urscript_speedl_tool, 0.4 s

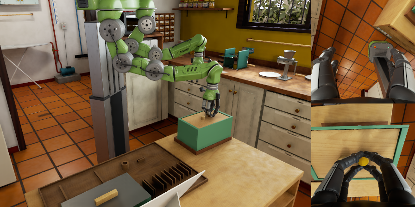R 298 560 1216, 0 100 0, 82 0 57, 0, tips 19 -5 147, 18 8 147, -18 7 147, -18 -6 147. L 289 469 1631, 0 100 0, -40 0 -92, 126, tips 18 74 147, 18 -74 147, -18 -74 147, -18 74 147. Base. Camera 725, -1 38 93, 100 1 0

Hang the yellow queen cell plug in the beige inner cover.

speedl(in_tool([0.002, -0.001, 0.005, 0.00, 0.00, 0.00]), a=5) # right
rq_move(254) # right
set_thumb([0.000, 0.000, 0.000]) # right
set_index([0.000, 0.000, 0.000]) # right
set_middle([0.000, 0.000, 0.000]) # right
set_ring([0.000, 0.000, 0.000]) # right
speedl(in_tool([0.000, 0.000, 0.000, 0.00, 0.00, 0.00]), a=5) # left
rq_move(0) # left
set_thumb([0.000, 0.000, 0.000]) # left
set_index([0.000, 0.000, 0.000]) # left
set_middle([0.000, 0.000, 0.000]) # left
set_ring([0.000, 0.000, 0.000]) # left
set_base([0.000, 0.000, 0.000])
